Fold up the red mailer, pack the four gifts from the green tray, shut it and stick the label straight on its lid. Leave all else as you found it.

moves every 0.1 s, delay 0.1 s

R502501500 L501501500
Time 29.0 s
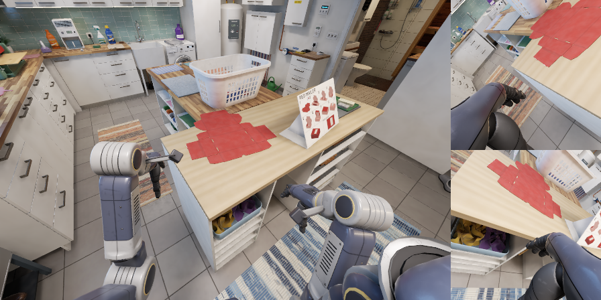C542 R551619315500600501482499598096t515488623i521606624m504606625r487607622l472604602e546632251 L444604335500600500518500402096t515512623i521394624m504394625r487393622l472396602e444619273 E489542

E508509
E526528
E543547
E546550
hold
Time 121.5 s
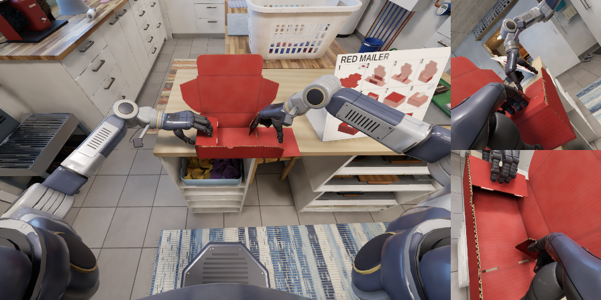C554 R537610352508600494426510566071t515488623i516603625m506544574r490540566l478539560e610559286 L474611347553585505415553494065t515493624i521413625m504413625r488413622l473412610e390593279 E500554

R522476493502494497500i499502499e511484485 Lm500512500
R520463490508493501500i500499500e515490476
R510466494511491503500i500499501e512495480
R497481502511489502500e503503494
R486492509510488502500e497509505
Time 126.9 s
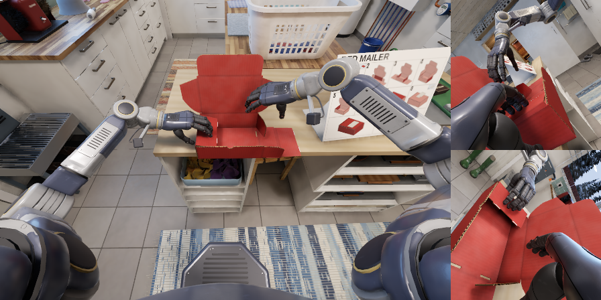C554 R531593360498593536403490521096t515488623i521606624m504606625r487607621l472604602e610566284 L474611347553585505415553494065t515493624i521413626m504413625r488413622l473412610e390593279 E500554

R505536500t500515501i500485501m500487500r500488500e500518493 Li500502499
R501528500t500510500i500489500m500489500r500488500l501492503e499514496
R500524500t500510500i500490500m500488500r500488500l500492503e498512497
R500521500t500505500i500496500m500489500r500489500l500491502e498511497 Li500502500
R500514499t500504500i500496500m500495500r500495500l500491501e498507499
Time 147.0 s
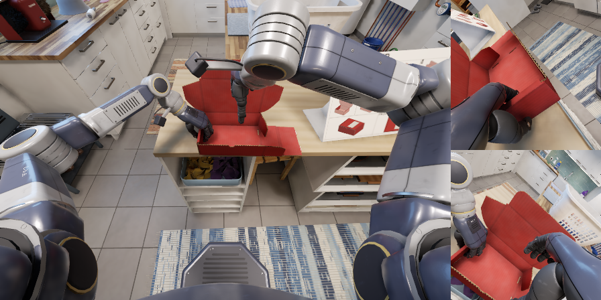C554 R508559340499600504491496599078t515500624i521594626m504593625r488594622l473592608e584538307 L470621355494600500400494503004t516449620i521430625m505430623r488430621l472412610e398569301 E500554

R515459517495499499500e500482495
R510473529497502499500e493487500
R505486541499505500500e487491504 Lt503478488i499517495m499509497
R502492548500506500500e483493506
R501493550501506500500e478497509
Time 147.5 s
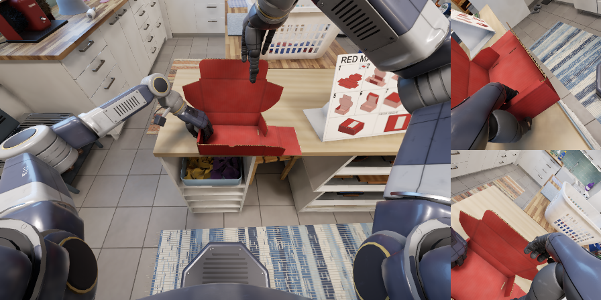C554 R511547357500600499495501600078t515500624i521594626m504593625r488594622l473592608e580531307 L470621355494600500400494504004t515449621i520430625m504430623r488430621l472412610e398569301 E500554

R501493550501507500500e475499510
R501495544501506500500
R501499524
R500501506
hold
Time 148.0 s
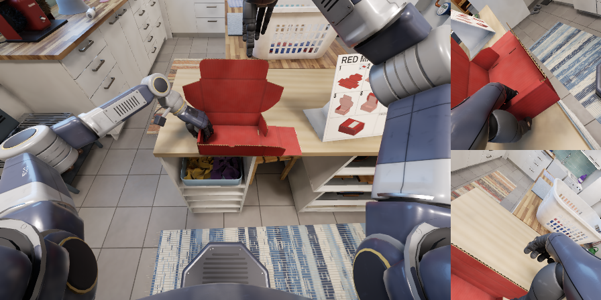C554 R512544374500600500503500600078t515500624i522594626m504593625r488594622l473592608e571530311 L471621355494600500400494504003t515449621i520430625m504430623r488430621l472412610e398569301 E500554

hold
hold
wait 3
R499501499 L500501499
R499501498 L499499498500501501500
R500501493500501500500 L498498489500507501500t504477487i500518495m501509497r500505498
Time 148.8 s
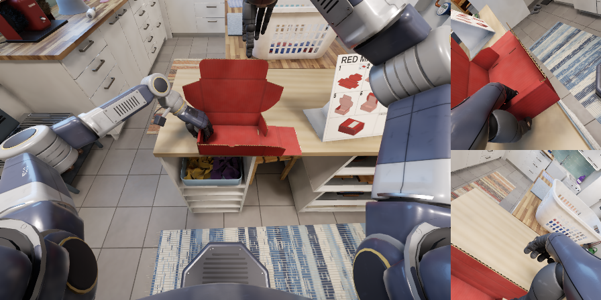C554 R512544374500600500503500600078t515500624i521594626m504593625r488594622l473592608e571530311 L470621355493600500400493505004t515449621i520430625m504430623r488430621l472412610e398569301 E500554

R500500486500502500500 L498498481500512500500
R500500482500502500500 L499499485501509500500
R500500483500502500500 L500500493t502477487i500521494r500502500
R501501490 L500501498
hold
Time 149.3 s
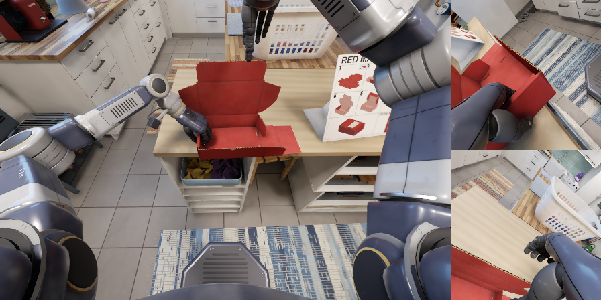C554 R511544368500600500506500600078t515500624i521594626m504593625r488594622l473592608e573530310 L469620350493600502402493516003t518448621i520429625m504432623r488434619l472412610e396569300 E500554

hold
hold
Lt500477486m500508497
hold
R501500498
R501500497 L501500498
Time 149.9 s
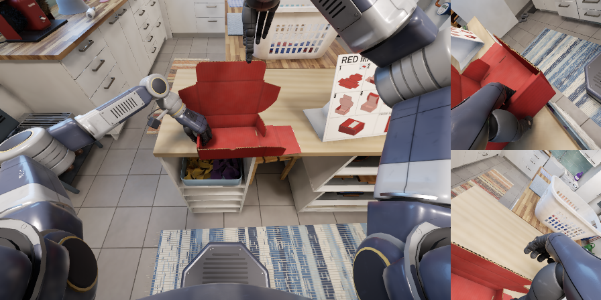C554 R512544367500600500506500600078t515500624i521594626m504593625r488594622l473592608e573530310 L469620350493600501402493516003t517448621i519429625m504432623r488434620l472412610e396569300 E500554

hold
hold
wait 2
R501501498500501500500 L501501500500501500500
R504500491500507500500 L501500501500505500500
R506500485501511500500 L501500502500508500500
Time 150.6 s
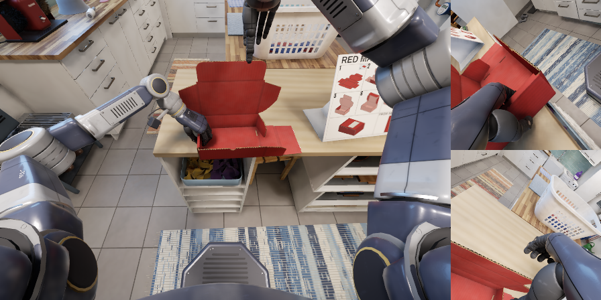C554 R512544366500600500510500599078t515500624i521594626m504593625r488594622l473592608e573530310 L470620350494600502402493519003t517448621i519429625m504432623r488435620l472412610e397569300 E500554

R505501488501508500500 L500500503500510500500e510496509
R503501494500503500500 L500501503500510501500t499477486i501522493r500501501
L500501502500506501500
hold
Lt498477486r500503500
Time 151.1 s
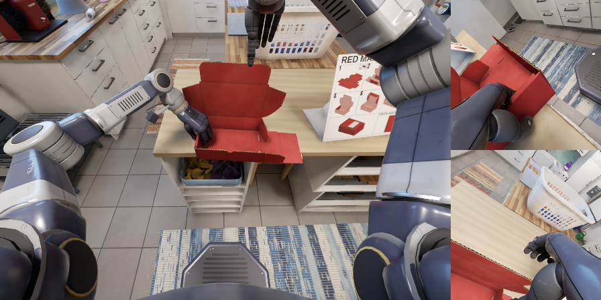C554 R513544363500600500518500598078t515500624i521594626m504593625r488594622l473592608e574529309 L470620351493600502405493531003t517448621i520429625m504432623r488435621l472412610e400568303 E500554

hold
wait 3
R500501499 L500501500
hold
hold
hold
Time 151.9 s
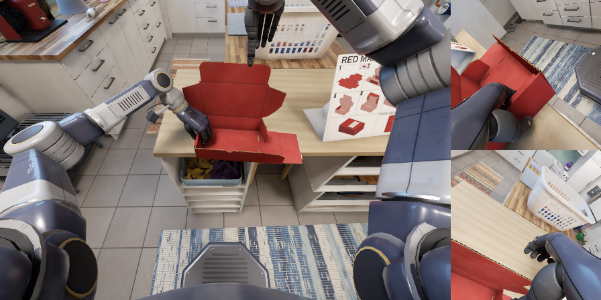C554 R513544363500600500518500598078t515500624i521594626m504593625r488594622l473592608e574529309 L470620352493600502405493531003t517449621i520429625m504432623r488435621l472412610e401568303 E500554

R500523502500498500500e506510501 L500502499
R500545506500495500500e511524503 L500503499
R500554508500494500500e513531503 L500504499
R500550507500494501500e510528502 L501504499
R500531503500496501500 L501506499
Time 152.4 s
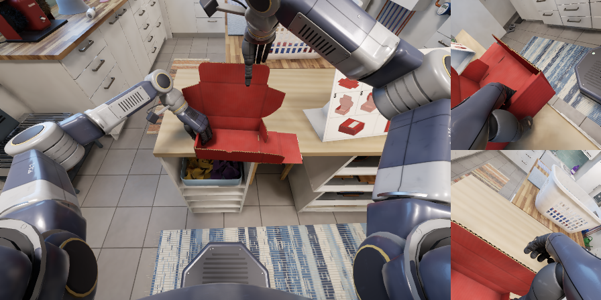C554 R513565366500600500510500600078t515500624i522594626m504593625r488594622l473592608e579541310 L469621352494600502405493531003t517449621i520429625m504432623r488436621l472412610e400569303 E500554

L500507499t497477486i501521494m500506498r500502499
R500501500
hold
hold
Lt497476486i500520494r500503499
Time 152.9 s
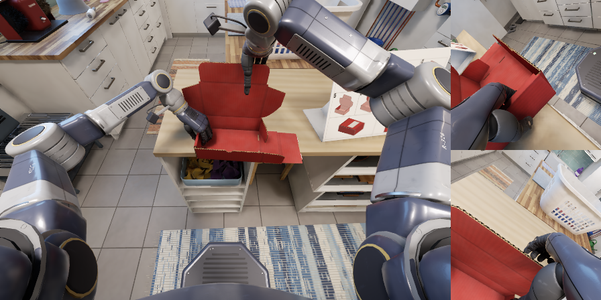C554 R513567367500600500508500600078t515500624i521594626m504593625r488594622l473592608e580542310 L470621352494600502405494531003t517449621i521430625m504432623r488436620l472412610e401569303 E500554

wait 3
R501500500
hold
R501501500
hold
hold
R500501500508500499500t500508500i500493500m500492500r500493500l500491501 Lt496476485r500504499
R500501501515500498500t500512500i500489500m500488500r500489500l500487501
R501502500518500498500t500511500i500489500m500488500r500489500
R501502501519500499500t500511500i500490500m500488500r500489500l500489500
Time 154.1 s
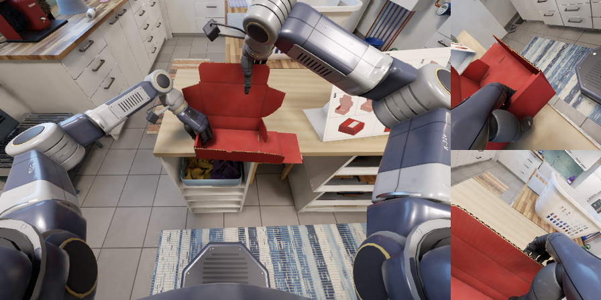C554 R513567368502599515508485599061t515508625i521585626m504584625r488586622l473582609e583544309 L470621352494600502405494531003t517449621i521430625m504432623r488436620l472412610e401569303 E500554

R501502501519500499500t500510500i500489500m500488500r500488500l500488500 Lr500502499
R500502500518500499500t500510500i500488500m500488500r500488499l500488500e508502496
R500503499518500499500t500510500i500487500m500488500r500487499l500494500
R500503498518500499500t500510500m500495500r500492500l500495500 Lt495476485r501504499
R500504496518500498500t500510500i500493500m500495500
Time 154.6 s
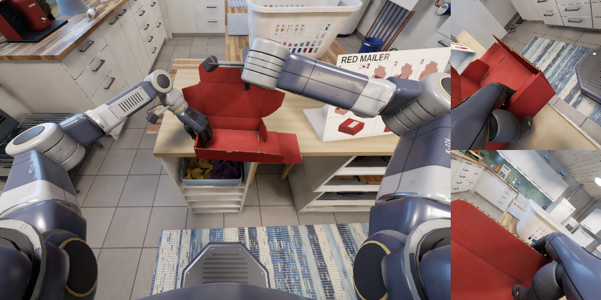C554 R513567370504586551507449586027t515524625i521567626m504565625r488566621l472567609e587547307 L469621352494600502405494531003t517449621i521430625m504432623r488436620l472412610e401569303 E500554

R500504497518500498500t500504499i499495499r500496500e503503499
R501504500519500499500t502517495i499489497m500494498r500493500
R501506504519501499500t503529488i499484494m500491497l500498500
R502508510518501499500t503530488m500493497
R502509516519501499500t502523491i500492497m500493498r500496500l501496499e497511503
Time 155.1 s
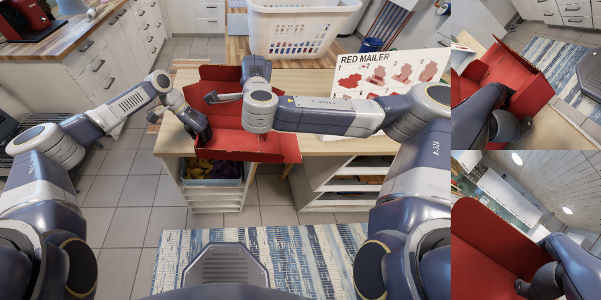C554 R513568371506567574505425566003t516538621i520553622m504558623r488559622l472565609e587551307 L469621352494600502405494531003t516449621i520430625m504432623r488436620l472412610e401569304 E500554

R502510520519500499500t501510497i500494498r500496500l501495499e494511504
R502512522519500499500t500504499i500495499m500498500r500496500l501496499e493514504 Le502502501
R503516525519501499500t500500501i500496500r500498499l500500501e490517505
R503518525518501499500t499495503i500497500m500498500r500497499
R502514517512501499500t499492503i500498499 Lm501505499
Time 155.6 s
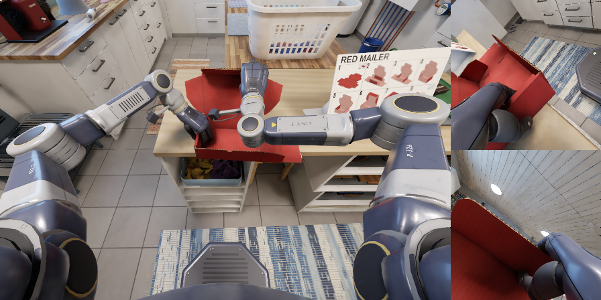C554 R514572382507537592503407537000t516543620i521557625m504557624r487558623l472563609e583558310 L469621352494600502405494531003t516449621i520430625m504432623r488436620l472412610e401570304 E500554

Rt499491503i499499499m500498499r500498499l500499500
Rt499490503m500499499
Rt499490503i500500501
R501504500498501500500t499492502m501500500
R501499495492501501500t500498501i500499500m500499500r500499500
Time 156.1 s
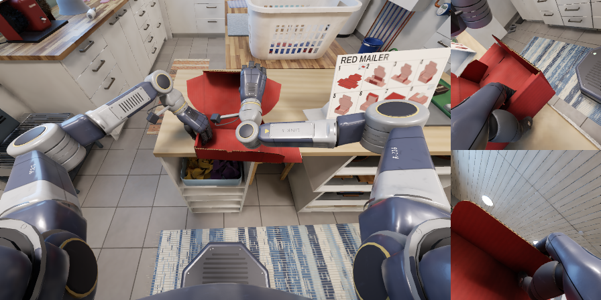C554 R514573385507531595502405531003t516541621i521558626m504558625r487558623l472563610e583559310 L470621352494600502405494531003t516449621i520430625m504432623r488436620l472412610e401570304 E500554

R500493488486501501500t500501500i500500499m500501500r500501500l500501500
R500489484483501501500t500500499i500502499m499502500r500502500l500503500e507483497
R500487483483501501500t500498500i500504500m500503500r500503500l500504500e507480497 Le502502501
R499481479484500501500t500496500i500505500m500504500r500505500l500504500e506480497 Le501498501
R498474475486500501500t500488502i500507500m500508500r501509499l500505500e506477496
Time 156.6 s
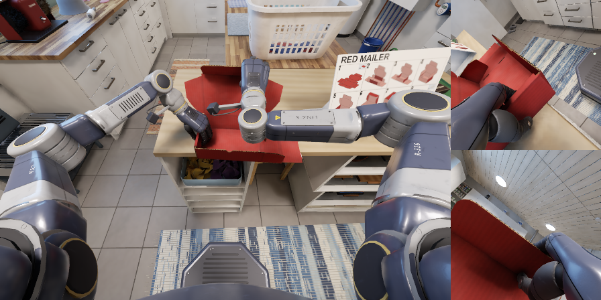C554 R514565374507559581505419559010t515537621i521562625m504562625r487562623l472568610e587551307 L470621352494600502405494531003t516449621i521430625m504432623r488436620l472412610e401569303 E500554

R498469470487500501500t500488502i500506500r500509499l500505500e502477497
R500467468487500501500t500491502i500505500r500506499l500503500e503478496 L500506499
R511473473487496500500t500496501r500502500e517482486 L500505499
R524483478488493499500t500498501m501501500e534490474 L500503499
R533488482488490499500e543498464 L500501499
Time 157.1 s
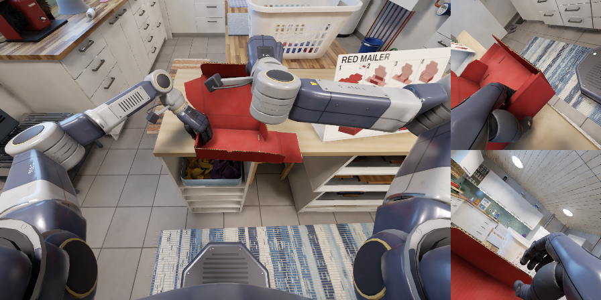C554 R518552360503575567502433575027t515526624i521568625m504568625r487570622l472571610e595541301 L470620352494600502405494531003t516449621i521429625m504432623r488436620l472412610e401569303 E500554

R537490484487489500500e544504458 L500500499
R537491484487489500500e540507456 L500498499
R534492484489489500500e531509459 L500497498
R520495489493493500500 L500497498
R506499496
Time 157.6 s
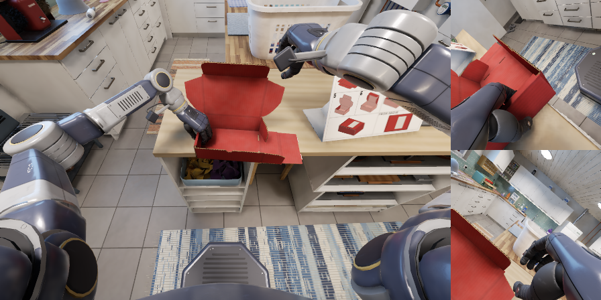C554 R534548352492586550487449585028t515525624i521568625m504568625r487570622l472571610e612545280 L469619352493600502405493531003t516449621i521429625m504432623r488436621l472412610e400568303 E500554

R499501500 L499501500
R499502500500500500500
hold
R501503497500499500500 Lt497481490i500515496m500504499r500504499
R507512492496494498500 Lt498493497i500505499m500501500r500501500
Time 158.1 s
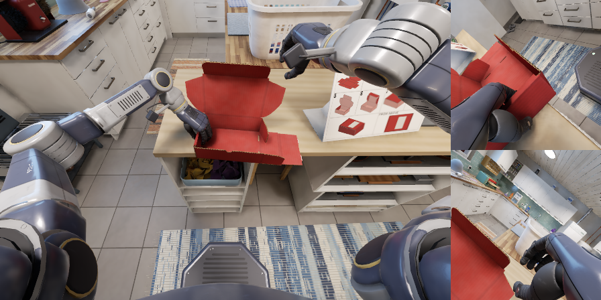C554 R535549351491587548484451586028t515525624i521568625m504568625r487570622l472571610e613545279 L469619352493600502405493531003t516449622i521429625m504432624r488436621l472412610e400568303 E500554

R513523486493489497500 L500499499500499500500t500501500i500499500m500499500r500499500
R516527483492486496500 L503492499500493498500t500502500i500498500m500498500r500498500l500498499
R516528483492486496500e511523474 L506484500499486496500t500503500i500497500m500497500r500497500l500496499
R514528483492486496500e509519475 L506477499499485495500t499503500i500496500m500496500r500496500l500495498
R514528483491485496500 L505472498500487496500t499526501i500489500m500487501r500492500l500490496
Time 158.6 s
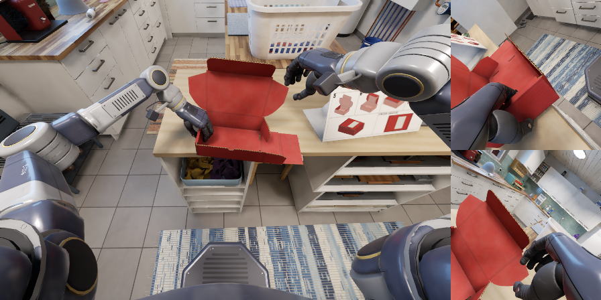C554 R542562343488593534462464585028t515525624i521568625m504568625r487570622l472571610e619557266 L471613352498600500401498515011t516454622i521426625m504428624r488431621l473411609e397567301 E500554

R515528483491485496500 L505464497500492497500t499534501r500485500e494482499
R515528484492486496500 L506459495500495499500t499527501i500495500m500493501r500490500e497475502
R515528484492486496500 L511473493500491500500t499511501i500502500m500501501r500497500
R514526484492487496500 L515491493500485500500i500505500m500505500r500504500l499498499
R508516490495492498500 L516500493500482500500i500506500m500505500l499500500
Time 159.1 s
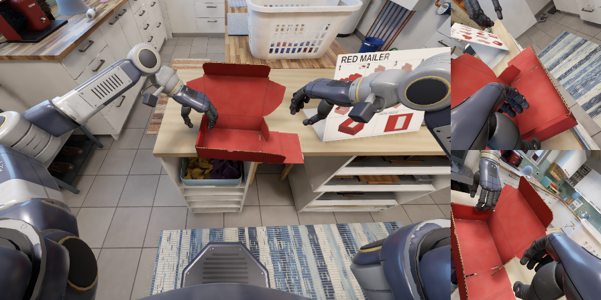C554 R551578334488598515437481576028t515525624i521568625m504568625r487569622l472571610e620568257 L478598349500600500400500492047t515483625i521421625m504421625r488422621l473406607e394559300 E500554

R502506496498497499500 L516500494500481500500t500499500l499502501
L516500494500481499500l499502501e498488499
L516501493500482499500l500503501
L514508493500484499500l500504501
L511519495500488500500l500505500
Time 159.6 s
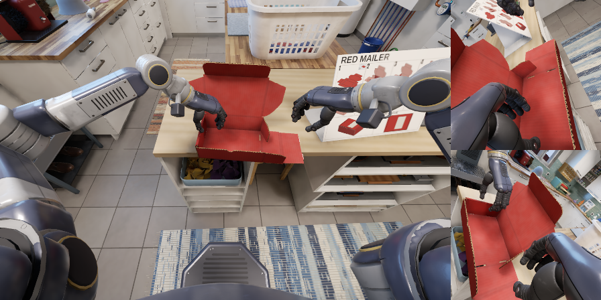C554 R551579334489598514436482575028t515525624i521568625m504568625r487569622l472571610e620569256 L485599347500600500407500463044t515483624i521424625m504423625r488423621l473411609e393554300 E500554

L505535497500493500500l500506500e503509502
L501545499l500506500e500518499
L499531499l500506500
L499511499
hold
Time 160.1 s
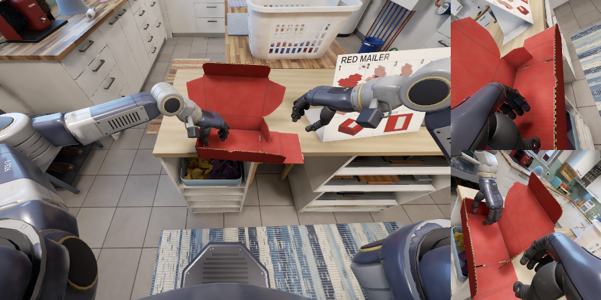C554 R551579334489598514436482575028t515525624i521568625m504568625r487569622l472571610e620569256 L487614346500600500410500457044t515483624i521424625m504423625r488423621l472421609e394560300 E500554

L500500498
hold
hold
R499501499
R499501499
R499501499
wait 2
Rt500499500i500502501
Rt500491502i499511503m500492496r500495497l501498499
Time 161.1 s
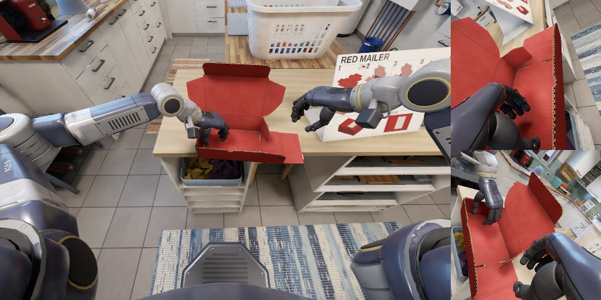C554 R551579334489598514436482575029t515525624i521570626m504568625r487569622l472571610e620569256 L487614346500600500410500457044t515483624i521424625m504423625r488423621l472421609e394560300 E500554

Rt500478502i497524502m501479478r501479484l503486495
Rt500469500i495531498m501478463r502472467l506472480
Rt500471497i497526496m499486460r503477454l506471463
Ri496517496m500493474r501492463l505483458
Ri497506498m501500488r501499481l502495473
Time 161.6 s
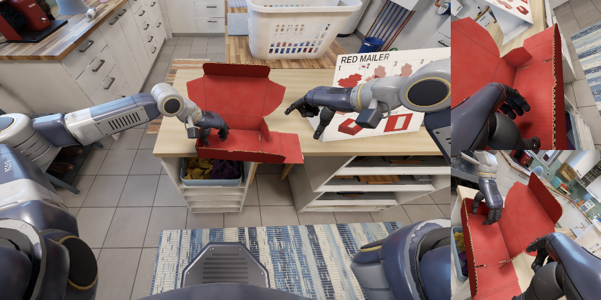C554 R551579334489598514436482575070t515489623i517605624m505544579r490540571l479538568e620569256 L487614346500600500410500457044t515483624i521424625m504423625r488423621l472421609e394560300 E500554

Rm501499494l500500489
Ri499500500m501500496r500500498l500500498
R499507505497499497500r500500498l500500498 L501505500
R500517517491498492500r500500498 L503514502500502500500
R501524526487497488500r500500498l500500498 L504518503
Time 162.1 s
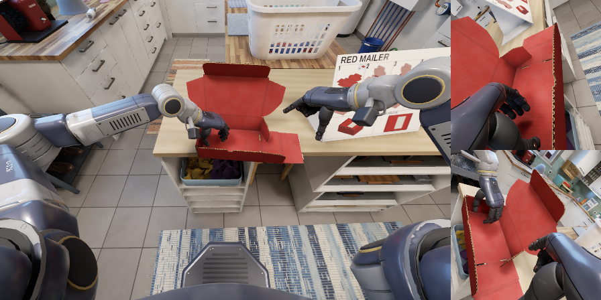C554 R551584339496600504434494575072t515488623i515606624m506544575r490540568l479539561e619566262 L488617347500600500409500459044t515483624i521424625m504423625r488423621l472421609e395562301 E500554

R501527529487496487500 L502516502
R501529524489497489500e486484537 L500513500
R501532517491498491500e488492527 L499512498
R500536509495498494500e491505516 L499509497
R500542504e496517503 L499509498i501499500
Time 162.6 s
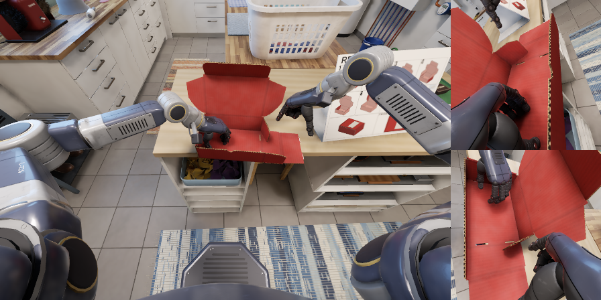C554 R553599348512598488431517571072t515488623i515605624m506544575r490540567l479539560e614561279 L489621348500600500409500459044t514483624i520424625m504423625r488423621l472421609e396565301 E500554

R496538499500500500500e498518498 Lt501500500
R488525494 L499509498
R480512492
R475504492502501501500
R474501495504502503500 Lt501499501i501498501
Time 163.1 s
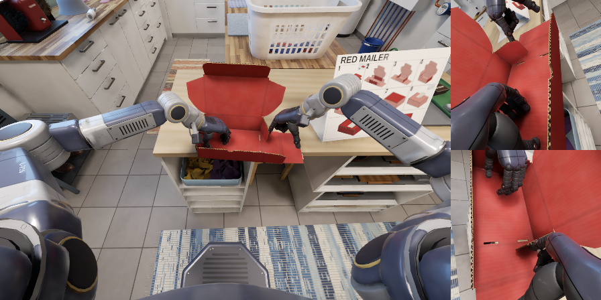C554 R545611346511599488432516571072t515488623i515605624m506544575r490540567l479539560e612568279 L489621348500600500409500459044t515483624i521424625m504424625r488423621l472421609e396565301 E500554

R474503499505503505500
R475504504507504506500e497507503
R478505508508504507500
R483505511508504507500
R486506512508504507500i500502499 Lt501500500
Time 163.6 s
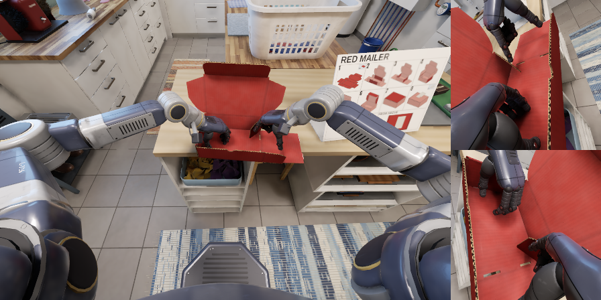C554 R533612349500600500436500577072t515488623i515604624m506544575r490540567l479539560e610573281 L489621348500600500409500459044t515483625i521424626m504423625r488423621l472421609e396565302 E500554

R490505510506503505500
Ri501503499 Li501498500
R499501501
Ri501505498
Ri500505498 Li500498500
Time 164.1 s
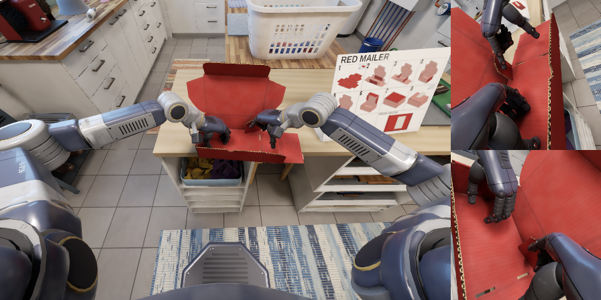C554 R530613352496600505438493578071t515488623i516604624m506544575r490540567l479539560e609577280 L489621348500600500409500459044t515483624i521424625m504423625r488423621l472421609e396565302 E500554

hold
R503499496498499499500
R509497488494497496500i499505498
R516496486492496493500
R521495489492495492500 Li500498501
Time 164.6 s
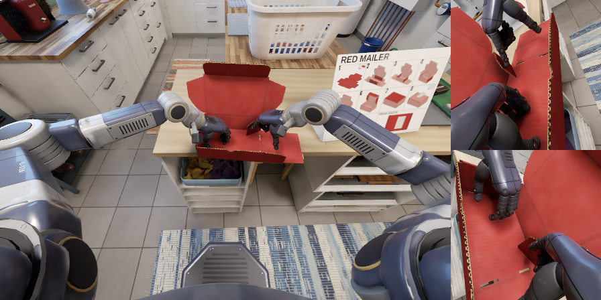C554 R534612348501600498435502576073t515488623i515607623m506544575r490540567l479539560e610573280 L489621348500600500409500459044t515483624i521424625m504423625r488423621l472421609e396565302 E500554

R523493492492495492500
R523489492493496494500i501500500e506479499
R520478491497497498500i500498501
R516464489502499502500
R510461486506500506500 Li500497500
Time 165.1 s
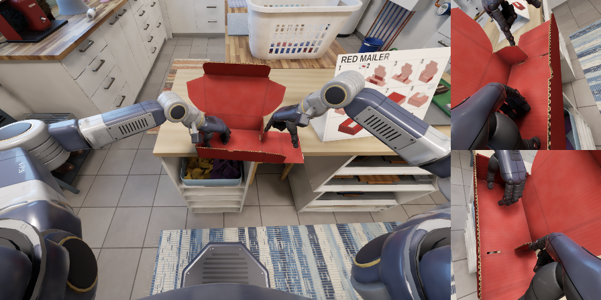C554 R546599342507600493431509572072t515488623i515606624m506544575r490540567l479539560e615564276 L489621348500600500409500459044t515483624i521424626m504423625r488423621l472421609e396565301 E500554

R503470484508500508500
R494484483510500510500e508513473
R485498482511500512500e505524470
R481505480512500513500 Lt502500501
R480507480513500513500
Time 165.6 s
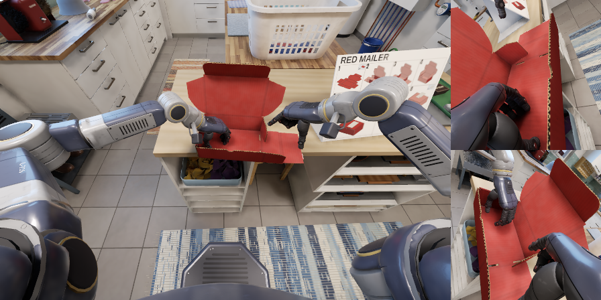C554 R541594334489599512431484571072t515488623i515606624m506544575r490540567l479539560e618575260 L489621348500600500409500459044t515483624i521424625m504423625r488423621l472421609e396565302 E500554

R482513483512500511500 Li501497501
R486524488510500510500
R492535495508500508500e481540462
R497545500506500507500e479535463 Lt502501500
R500539507504499504500e483523479
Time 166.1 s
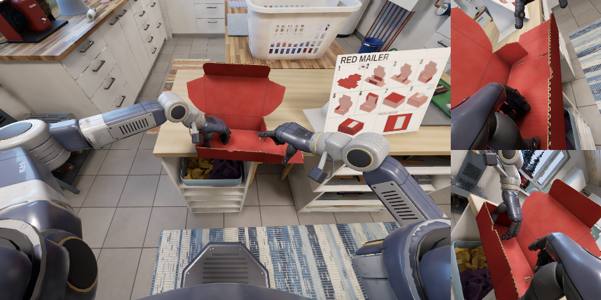C554 R534608330472592529437460566072t515488623i515606624m506544575r490540567l479539560e609597240 L489621348500600500409500459044t515482625i521424626m504423625r488423621l472421609e396565302 E500554

R501519517e494508506
R500504523500498500500e502498524 Li500497500
R498500525500497500500e504495530
R495499524500496500500e503494530
R491500523500496500500e501495530
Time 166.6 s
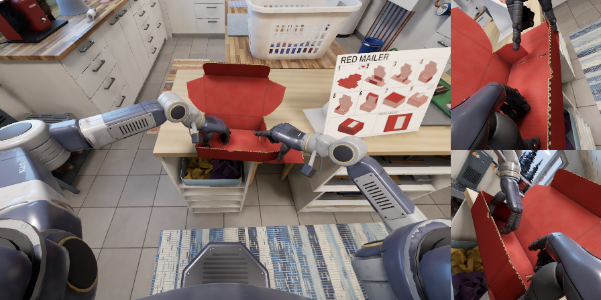C554 R533612341469591529434458562073t516487623i515606624m506544575r490540567l479539560e608598249 L489621348500600500409500459044t515483624i521424625m504423625r488423621l472421609e396565302 E500554

R487500521501496500500e499495529
R484500518501496500500
R481501514500497500500t499502500
R478501511499499499500 Lt503501500
R476502509498503497500t499502501
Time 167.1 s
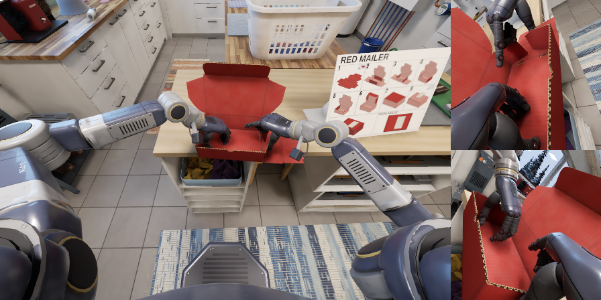C554 R524612350468591526430459559073t515487622i515606624m506544575r490540567l479539560e606596264 L489621348500600500409500459044t515483624i521424625m504423625r488423621l472421609e396565302 E500554

R475503506496507496500
R476504502495511495500t500502501
R479504498495514494500
R481503495495515495500
R484503492495515496500e483504520
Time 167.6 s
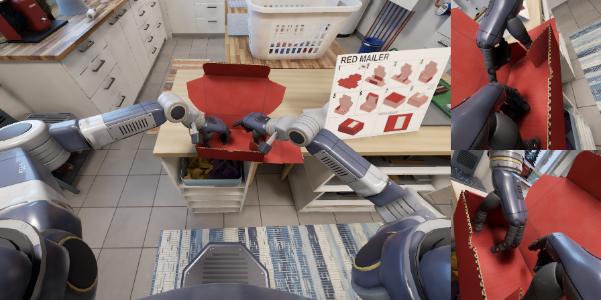C554 R512614351483596522442472577071t514488623i515606624m506544575r490540567l479539560e599596277 L489621348500600500409500459044t515483624i521424625m504423625r488423621l472421609e396565301 E500554

R489503492496512497500t501501500
R496502495498507498500t502501500 Lt503500501
Rt502500500
hold
R500501500t501498499
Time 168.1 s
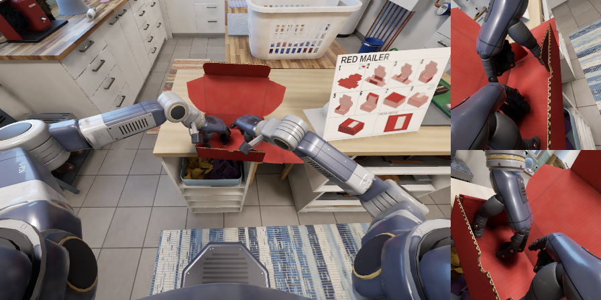C554 R510614349487597521449476582070t515490623i515606624m506544575r490540567l479539560e596597281 L489621348500600500409500459044t515482624i521423625m504423625r488423621l472421609e396565302 E500554

Rt501498499
R503501502501496501500
R508500506504489503500
R516498507506484505500
R523497503506484506500 Lt502502500
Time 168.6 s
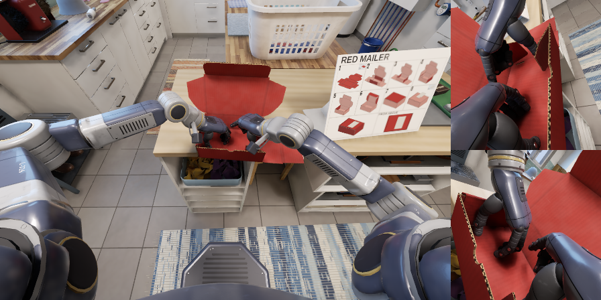C554 R515613351479595524437468571072t516488623i515606624m506544575r490540567l479539560e601595277 L489621348500600500409500459044t515482624i521423625m504423625r488423621l472421609e397565302 E500554

R526495499506485507500
R525491497506487506500t499500500e519488477
R523479497505490505500e516486485
R519464496e514481495
R518458492501498501500e512481496
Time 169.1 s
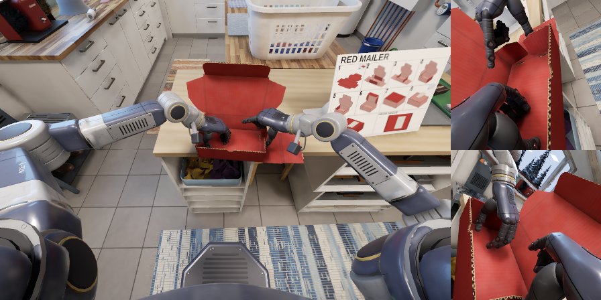C554 R527600350467591527429458556072t515488623i515606624m506544575r490540567l479539560e611587266 L489621348500600500409500459044t515483624i521424625m504424625r488423621l472421609e396565301 E500554

R519464486501498502500e510488487 Lt503501501
R525480478502498504500e507503470
R532498469503499505500
R536509464504499506500
R537512462504498507500
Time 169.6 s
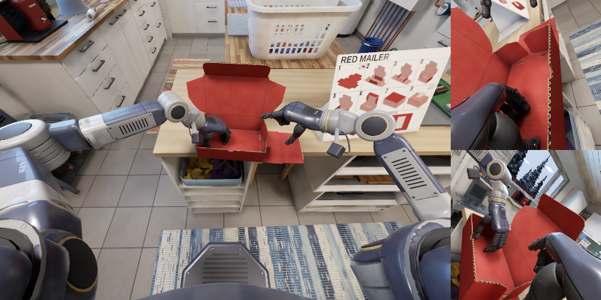C554 R541594337460586531431450552072t515488623i515606624m506544575r490540567l479539560e611593246 L488621348500600500409500459044t515483624i521424625m504423625r488423621l472421609e396565302 E500554

R536512462504498507500
R535512462504498506500e473522449
R530514468504498505500e469523464 Li499498501
R523518480503498504500e455537491
R516521489502498504500e447544512
